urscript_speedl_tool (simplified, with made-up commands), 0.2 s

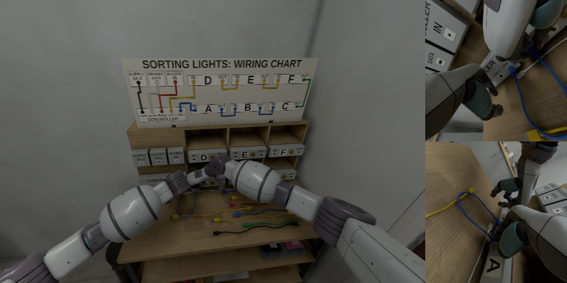R -95 635 646, -9 88 47, -99 -4 -12, 0, tips 24 44 153, 24 73 155, 9 56 79. L -236 633 569, -38 92 -1, 27 10 -96, 14, tips 21 -34 153, 23 -82 155, 9 -54 92. Base. Head 0 29. Camera 695, 0 48 88, 100 0 0

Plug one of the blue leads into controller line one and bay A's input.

right: speedl(in_tool([-0.010, -0.001, 0.005, 0.00, 0.00, 0.00]), a=5)
right: rq_move(255)
right: set_thumb([-0.006, 0.000, 0.001])
right: set_index([0.000, 0.000, 0.000])
right: set_middle([0.000, 0.000, 0.000])
left: speedl(in_tool([0.001, 0.002, -0.001, 0.00, 0.00, 0.00]), a=5)
left: rq_move(225)
left: set_thumb([0.000, 0.000, 0.000])
left: set_index([0.000, 0.000, 0.000])
left: set_middle([0.000, 0.000, 0.000])
set_base([0.000, 0.000, 0.00])
set_head([0.00, 0.00])
